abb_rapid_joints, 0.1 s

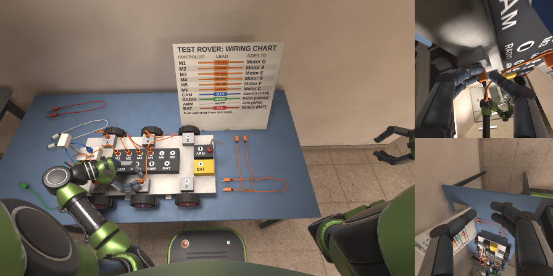R joints 70 15 119 66 -100 143, 375 -557 1086, 41 19 -89, -91 -5 -42, 24, tips 0 -22 145, 12 20 147, -12 20 146. L joints 45 -11 114 72 -106 142, 342 250 926, -8 -71 -70, 88 -38 29, 15, tips 0 17 145, 12 -10 144, -12 -20 146. Torso joints 658. Base. Head -1 60. Camera 99 -3 1647, 50 -1 -87, -3 -100 0
T_ROB_R: MoveAbsJ [70.0,14.7,119.0,66.1,-100.4,143.0], vmax, fine, tool0;
T_ROB_R: g_MoveTo 24.5;
T_ROB_R: Set_thumb [0.0,-21.6,145.3];
T_ROB_R: Set_index [11.5,19.8,146.8];
T_ROB_R: Set_middle [-11.5,20.2,146.3];
T_ROB_L: MoveAbsJ [45.0,-11.3,113.7,72.2,-105.8,141.7], vmax, fine, tool0;
T_ROB_L: g_MoveTo 15.3;
T_ROB_L: Set_thumb [0.0,17.5,144.8];
T_ROB_L: Set_index [11.5,-9.8,143.6];
T_ROB_L: Set_middle [-11.5,-20.1,145.7];
Set_torso [658.2];
Set_base [0.0,0.0,0.0];
Set_head [-1.5,60.0];

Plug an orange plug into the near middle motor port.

T_ROB_R: g_MoveTo 24.3;
T_ROB_R: Set_thumb [0.0,-21.4,145.2];
T_ROB_R: Set_index [11.5,19.7,146.9];
T_ROB_R: Set_middle [-11.5,20.3,146.3];
T_ROB_L: MoveAbsJ [45.0,-11.3,113.7,72.2,-105.9,141.8], vmax, fine, tool0;
T_ROB_L: g_MoveTo 20.2;
T_ROB_L: Set_thumb [0.0,18.3,144.8];
T_ROB_L: Set_index [11.5,-19.1,146.4];
T_ROB_L: Set_middle [-11.5,-18.7,146.6];
